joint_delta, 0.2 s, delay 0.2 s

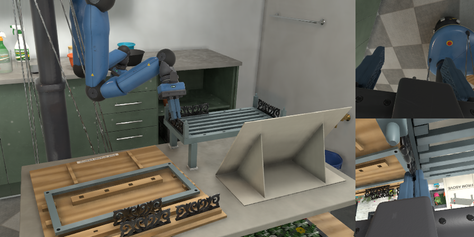R joints 33 -12 135 -26 -105 -134, 287 -465 1028, -1 -50 -87, 100 -1 0, 6. L joints 35 -11 115 -14 -108 -17, 268 408 900, -21 15 -97, 34 -92 -21, 94. Torso joints 777. Base. Camera -185 -1562 1492, 37 85 -37, 92 -39 2

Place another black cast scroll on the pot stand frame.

R502498498502506502516 B500500500
